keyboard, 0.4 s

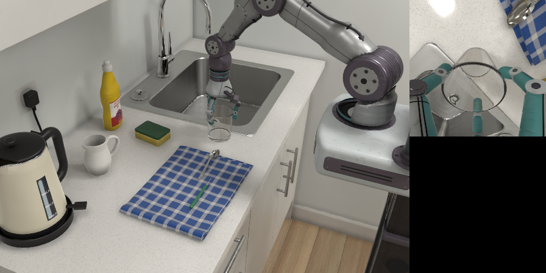R 52 705 1194, 1 100 -1, -100 1 2, 72, tips 0 -48 123, 35 20 121, -34 20 121. Camera 781, 1 55 84, 100 -1 0

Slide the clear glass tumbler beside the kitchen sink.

> z22 thumb 0 -9 0 index 13 8 3 middle -13 8 3
